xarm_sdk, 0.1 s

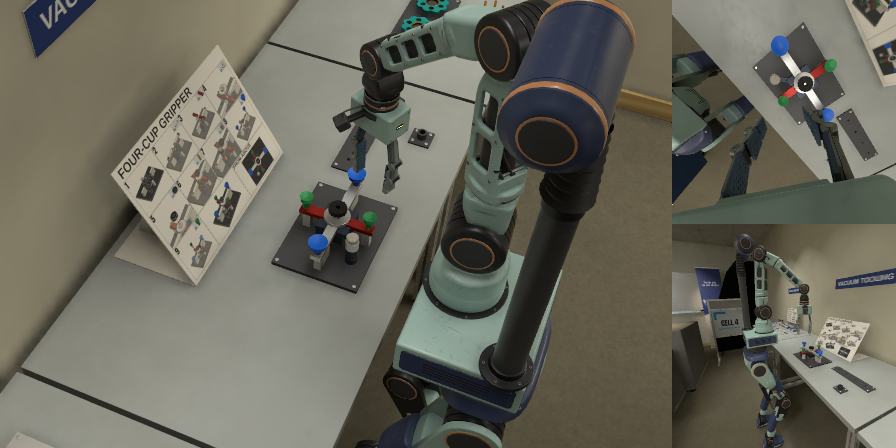R 271 -178 226, 0 0 -100, 93 -37 0, 65. Base. Camera -70 937 1424, 23 -61 -76, -92 -39 4
arm.set_servo_cartesian([270.5, -177.5, 225.5, 180.0, 0.2, 68.1])
arm.set_gripper_position(403)
base.move(0.0, 0.0, 0.0)

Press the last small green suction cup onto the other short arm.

finish()
